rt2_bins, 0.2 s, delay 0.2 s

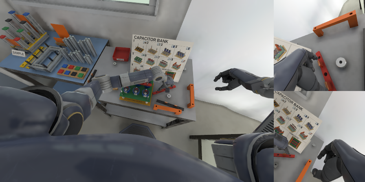R 401 -323 279, 13 17 -98, 98 9 15, 16, tips 14 25 124, 15 69 125, 7 43 74, -10 40 66, -22 40 59. L 475 -135 39, 0 0 -100, -53 85 0, 70, tips 15 12 123, 15 -103 125, 6 -43 74, -10 -40 66, -21 -39 60. Base. Head 12 63. Camera 95 12 660, 44 9 -89, 21 -98 0

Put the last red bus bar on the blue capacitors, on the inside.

0 128 128 128 128 128 128 213 128 128 128 128 128 128 128 128 128 128 128 128 128 128 128 128 128 128 128 128 128 72 128 126 128 128 131 128 128 128 128 128 128 128 128 128 128 128 128 128 128 128
